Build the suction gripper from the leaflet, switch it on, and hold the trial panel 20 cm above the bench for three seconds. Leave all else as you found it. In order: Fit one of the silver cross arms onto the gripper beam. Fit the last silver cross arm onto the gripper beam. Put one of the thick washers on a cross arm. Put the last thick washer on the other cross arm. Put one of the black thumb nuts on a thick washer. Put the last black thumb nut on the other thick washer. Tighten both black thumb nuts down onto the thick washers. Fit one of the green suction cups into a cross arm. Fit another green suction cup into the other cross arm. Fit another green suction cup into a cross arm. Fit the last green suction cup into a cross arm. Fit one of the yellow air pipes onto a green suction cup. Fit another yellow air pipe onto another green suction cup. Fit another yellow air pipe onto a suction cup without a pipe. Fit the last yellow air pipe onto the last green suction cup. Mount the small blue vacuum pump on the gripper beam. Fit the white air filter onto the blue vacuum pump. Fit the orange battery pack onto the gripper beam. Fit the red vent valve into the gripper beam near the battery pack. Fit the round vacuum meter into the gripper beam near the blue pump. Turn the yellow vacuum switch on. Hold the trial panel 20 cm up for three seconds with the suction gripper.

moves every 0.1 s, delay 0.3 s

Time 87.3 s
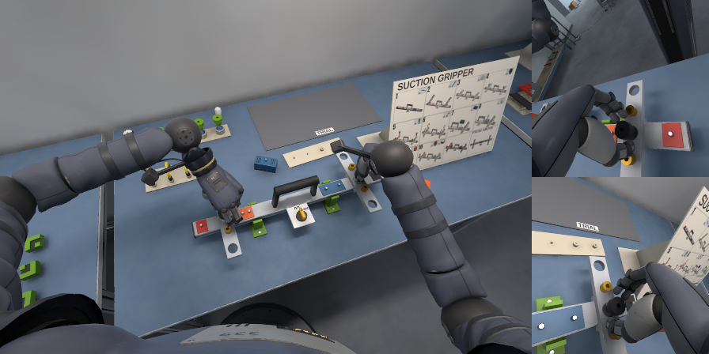C556 R567639348501600499527501596036t515521624i524572626m506572625r490541560l479539555e588617255 L474639319499600500422499562035t515478624i524429625m506428625r490460561l479460555e394584297 E506557

R501499500500447502500 L501499499501447499500r500500502l500500502e493527454
R500499500500448502500 L500500499501448500500r500500502l500500502e503535455
R500498501501449502500 L500500500501448500500r500500502
R500499501500448501500 L500500501501447500500
R500499501500444501500 L500500502501444501500l501500501
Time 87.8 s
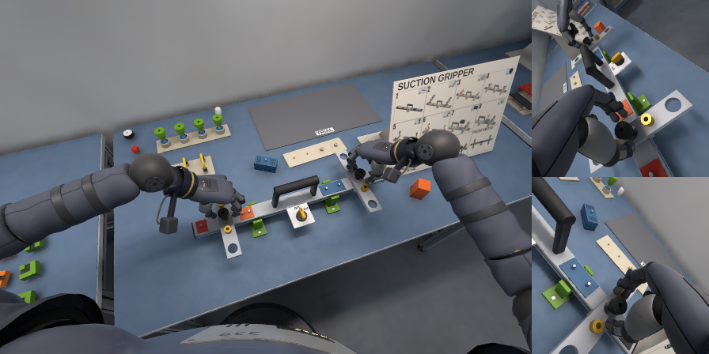C556 R567639348501600499433501574037t515521624i524572626m507573625r490540566l479539559e609603256 L474639318500600499406500467037t515479624i524427626m506427625r490460564l478461558e382587276 E506557

R500500501500441501500 L500500502501440501500
R500500501500440501500 L500499502501439501500
R500500500500444500500t500507500i500493500m500493500 L499498500501443501500t500494501i500508500m500506501
R500499500499455500500t500512500i500488500m500488500 L499499499500454501500t500489501i500513500m500511501
R500499500499469500500t500504500i500496500m500497500 L500499498500469501500t500489500i500506500m500511500
